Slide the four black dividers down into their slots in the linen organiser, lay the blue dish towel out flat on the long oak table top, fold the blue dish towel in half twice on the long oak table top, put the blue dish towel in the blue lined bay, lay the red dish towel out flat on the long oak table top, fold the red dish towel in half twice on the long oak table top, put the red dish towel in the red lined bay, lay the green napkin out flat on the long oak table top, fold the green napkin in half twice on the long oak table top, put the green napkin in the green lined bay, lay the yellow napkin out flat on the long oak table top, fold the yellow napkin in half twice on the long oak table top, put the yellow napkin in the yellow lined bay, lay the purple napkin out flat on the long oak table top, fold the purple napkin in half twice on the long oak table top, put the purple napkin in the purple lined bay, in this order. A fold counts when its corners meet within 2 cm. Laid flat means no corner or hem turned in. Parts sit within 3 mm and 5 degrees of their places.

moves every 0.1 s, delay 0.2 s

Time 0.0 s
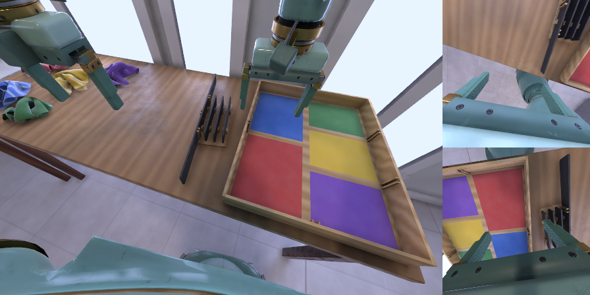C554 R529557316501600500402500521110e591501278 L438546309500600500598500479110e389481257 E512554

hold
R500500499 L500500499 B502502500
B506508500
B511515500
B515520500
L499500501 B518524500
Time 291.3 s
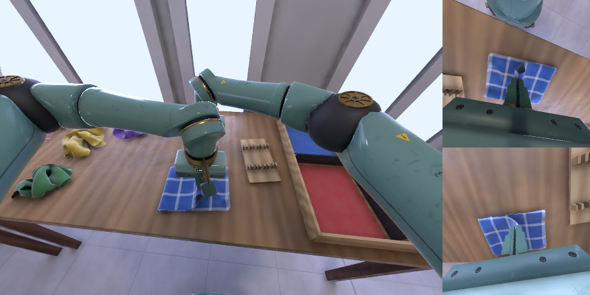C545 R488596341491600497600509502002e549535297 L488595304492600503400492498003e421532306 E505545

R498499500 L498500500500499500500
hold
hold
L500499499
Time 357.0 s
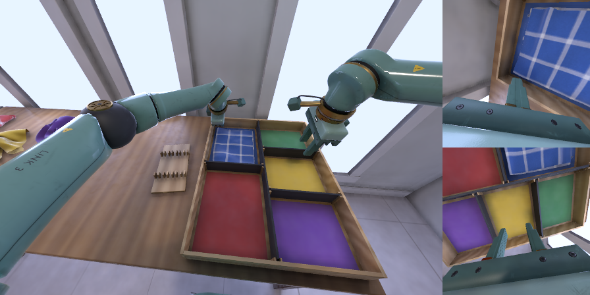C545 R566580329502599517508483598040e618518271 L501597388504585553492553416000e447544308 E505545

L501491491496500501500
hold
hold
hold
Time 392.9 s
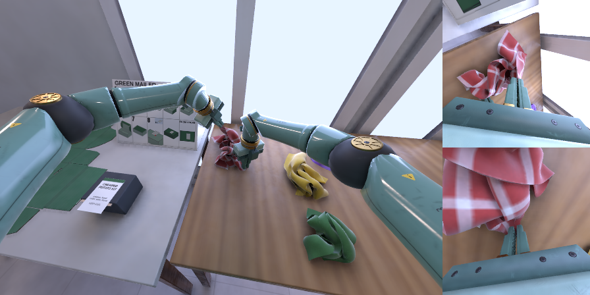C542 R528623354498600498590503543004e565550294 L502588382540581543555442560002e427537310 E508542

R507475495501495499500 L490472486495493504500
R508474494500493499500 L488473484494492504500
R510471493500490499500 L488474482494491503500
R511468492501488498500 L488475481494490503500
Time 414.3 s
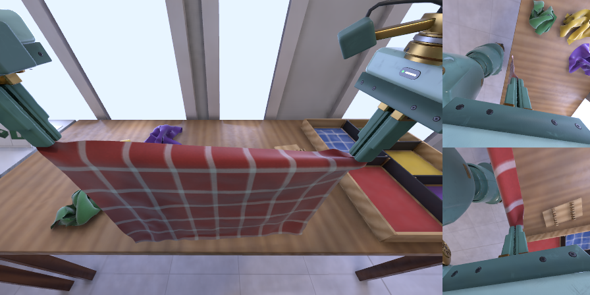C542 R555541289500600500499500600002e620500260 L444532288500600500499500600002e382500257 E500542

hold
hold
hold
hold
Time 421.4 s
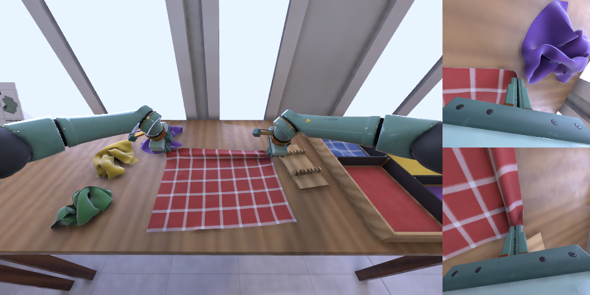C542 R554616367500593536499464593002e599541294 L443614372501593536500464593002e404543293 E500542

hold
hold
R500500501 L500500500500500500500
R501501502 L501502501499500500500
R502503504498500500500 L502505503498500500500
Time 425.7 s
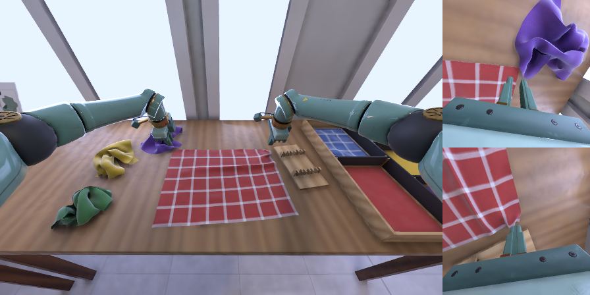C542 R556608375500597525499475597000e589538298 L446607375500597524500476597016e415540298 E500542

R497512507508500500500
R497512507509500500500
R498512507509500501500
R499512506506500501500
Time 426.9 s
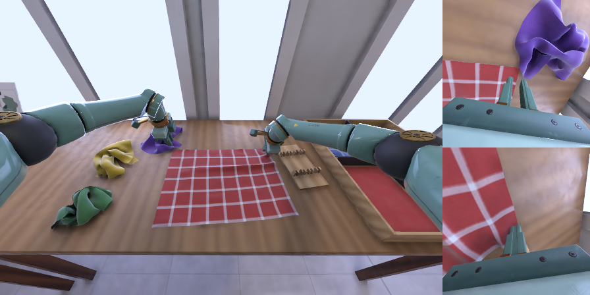C542 R555623382500589546500454589000e589549298 L446607375500597524500476597016e415540298 E500542

R500501500
R501501502
R501501505501500500500
R501501507
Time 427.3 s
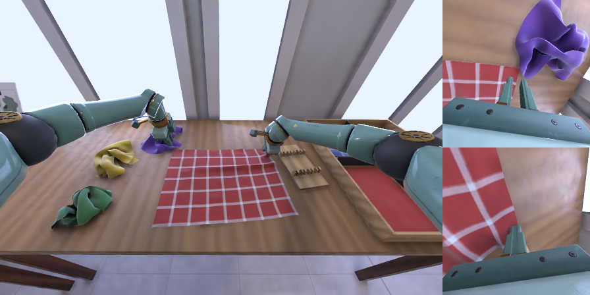C542 R555623383500588547500453588000e589549298 L446607376500597524500476597016e415540298 E500542

R502501508501500500500
R502501509501500500500
R502501509502500499500
R502501509
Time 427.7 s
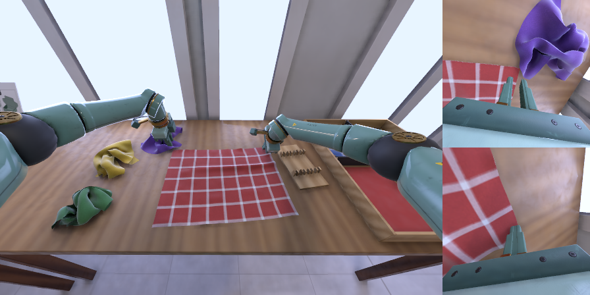C542 R555623386500588548500452588000e588550298 L446607376500597524500476597016e415540298 E500542

R503501509501500500500
R503501508501500500500
R502501508502500500500
R502501509
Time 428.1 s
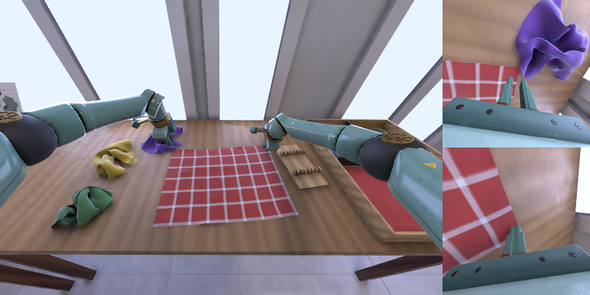C542 R556623390500587550499450587000e584552299 L446607376500597524500476597016e415540298 E500542

R503501509501500500500
R502501508502500500500
R502501505
R501501503
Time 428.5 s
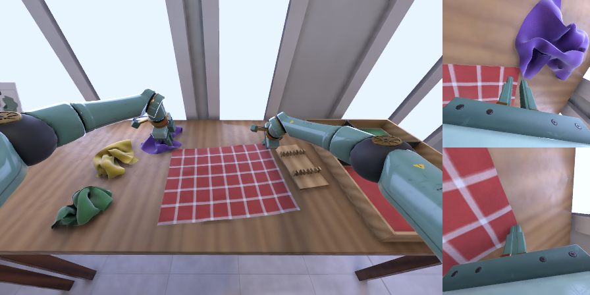C542 R557623394500586552499448586000e581553300 L446607376500597524500476597016e415540298 E500542

hold
hold
hold
R500497500
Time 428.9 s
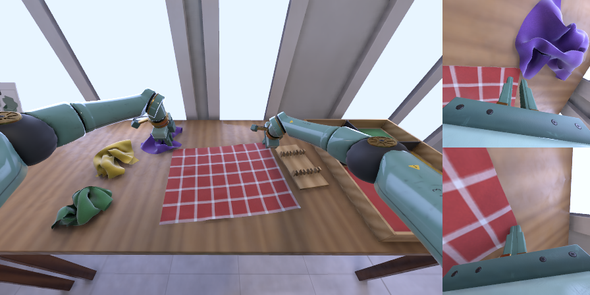C542 R557623395500585553499447585000e579554300 L446607376500597524500476597016e415540298 E500542

R500493500
R500487499
R499482496499500500500
R498478492498500500500
R498478489497500500500
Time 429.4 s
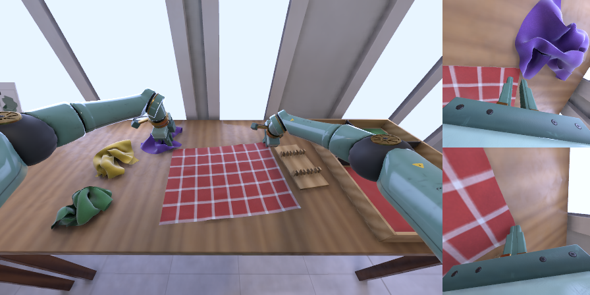C542 R557620395500585553499447585000e581552300 L446607375500597524500476597016e415540298 E500542

R497479488496500500500
R497481489496500500500
R498486492497500500500
R499491495
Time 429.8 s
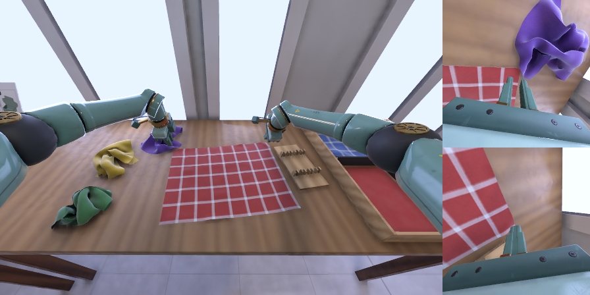C542 R556611391500587549499451587000e585545299 L446607375500597524500476597016e415540298 E500542

R499495498499500500500
hold
hold
hold
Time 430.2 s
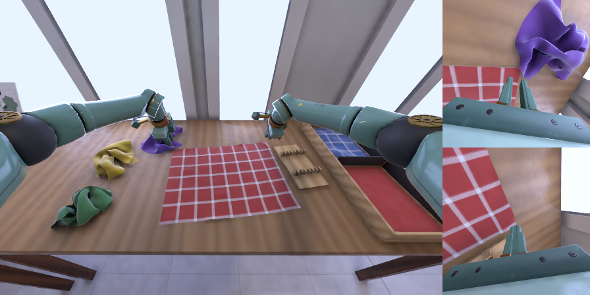C542 R555607389500588547499453588000e587542299 L446607375500597524500476597016e415540298 E500542

R500500495498500500532 L500499498499500500516
R500500491494500500500 L501499496497500500500
R500500484489500500500 L502499493495500500500
R499500478485500500500 L502499491493500500500
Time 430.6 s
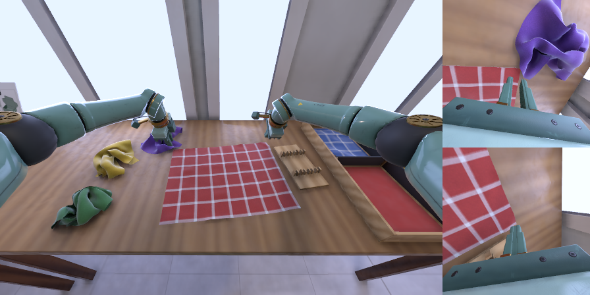C542 R555607388500589545499455589006e587542299 L446607375500597523500477597016e415540298 E500542

R500499474483500500500 L501500489491500500500
R501498472482500500500 L501500488491500500500
R500499473482500500500 L502499488491500500500
R499499475483500500500 L502499490491500500500
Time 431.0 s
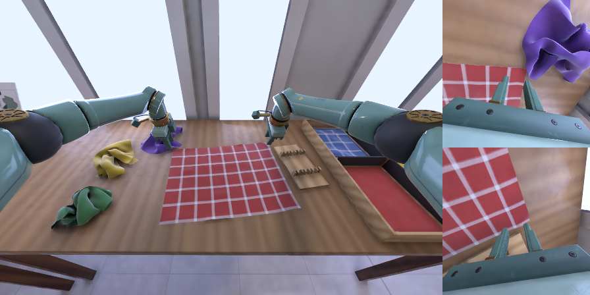C542 R555607379500596527499473596032e585539300 L446607372500599513500487599032e418539299 E500542

R499499481487500500500 L502499492494500500500
R500499488491500500500 L501500495496500500500
R500498493 L500499497
R500499497
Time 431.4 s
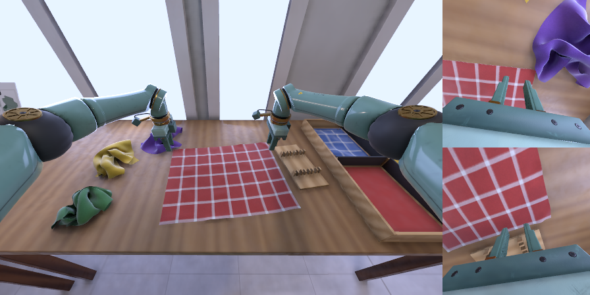C542 R555607369500600504499496600032e581538301 L447607368500600502500498600032e421539300 E500542

L500499499
hold
hold
B502498502
B505494504
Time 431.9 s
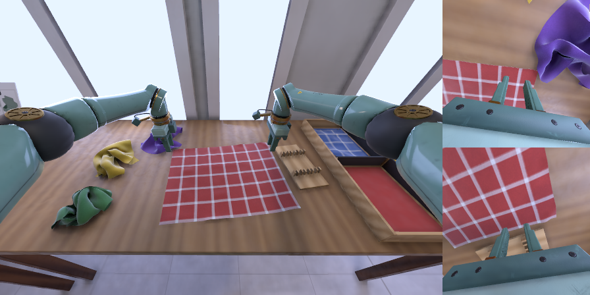C542 R555607368500600500499500600032e580538301 L447607367501600500500500600032e422539301 E500542

B508491507
B510488510
B513484512
B515482513
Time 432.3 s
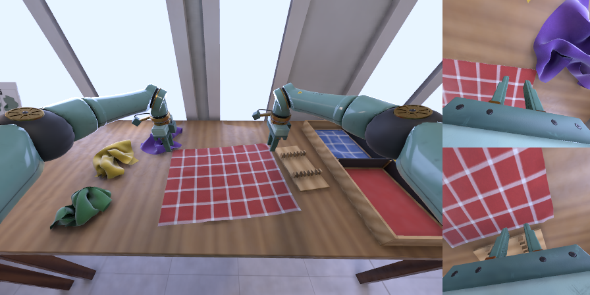C542 R555607368500600500499500600032e580538301 L447607367501600500500500600032e422539301 E500542

B516482514
B517481515
B516481515
B515483514
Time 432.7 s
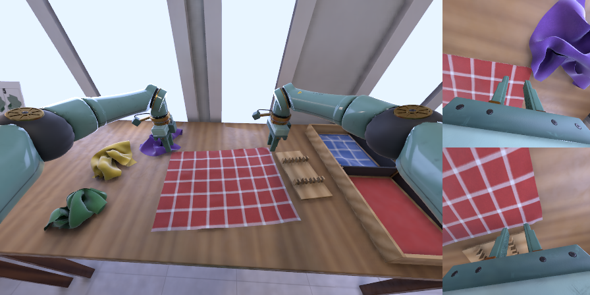C542 R555607368500600500499500600032e580538301 L447607367500600500500500600032e422539300 E500542

R500499499 B514485512
B511487510
B508490507
B505494504
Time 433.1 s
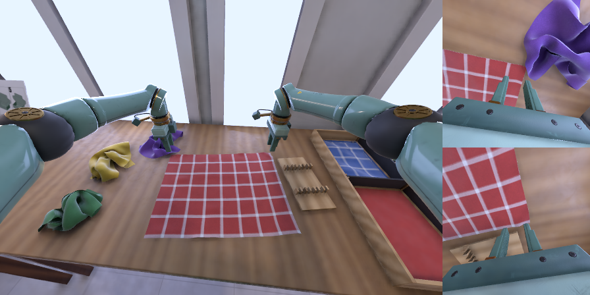C542 R555607368500600500499500600032e580538301 L447607367501600500500500600032e422539301 E500542

hold
hold
hold
hold
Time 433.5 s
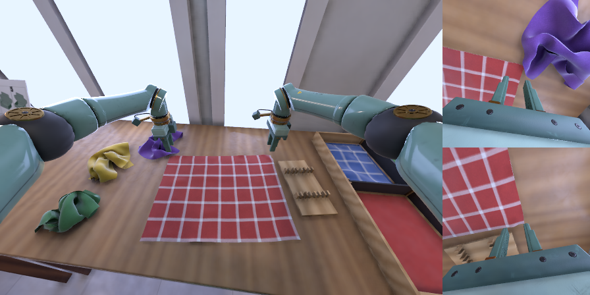C542 R555607368500600500499500600032e580538301 L447607367501600500500500600032e422539300 E500542

R501503500 L501503499
R501506500 L500507499
R501512499 L500513500
R501516499 L501517500
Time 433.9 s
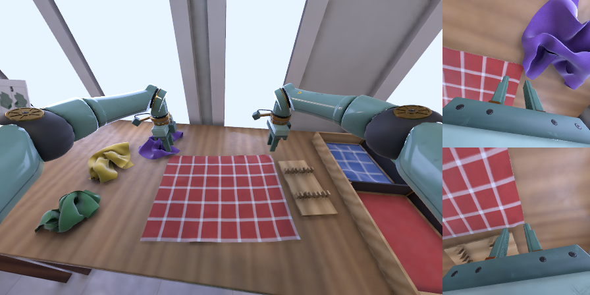C542 R555608368500600500499500600032e580539301 L447607367501600500500500600032e422540301 E500542

R501519500 L501519500
R501518501500500499500 L500518500
R501515500 L500514499
R501509500 L500509499
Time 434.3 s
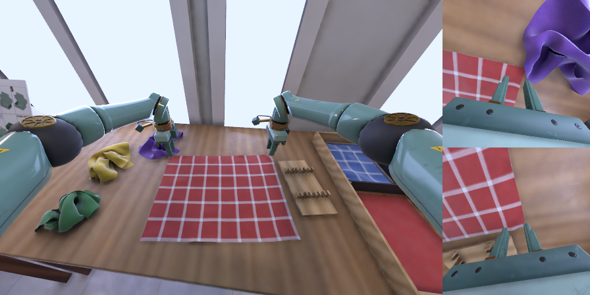C542 R556614368500600500499500600032e579543301 L448614367501600500500500600032e423544301 E500542

L500504499
R500500499
hold
hold
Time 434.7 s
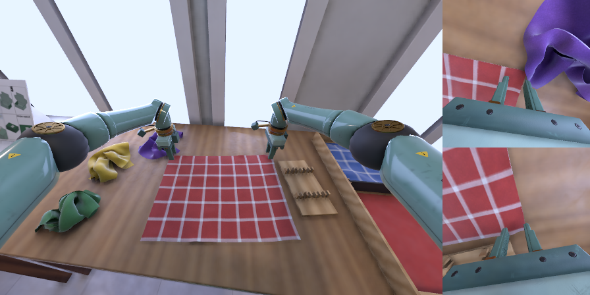C542 R556619368501600499499501600032e577546301 L448619367501600500500500600032e424547301 E500542

R500501500 L500501499
R500503500 L500503499
R500505499 L500505499
R500507499 L500506498
